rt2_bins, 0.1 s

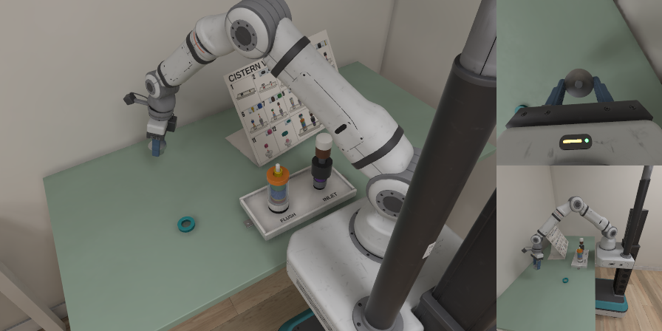R 642 346 912, 15 24 -96, 85 -53 0, 53. Base. Camera -236 453 1627, 65 -29 -70, -47 -88 -7

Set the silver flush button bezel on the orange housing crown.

0 114 118 134 129 126 142 156 128 128 128
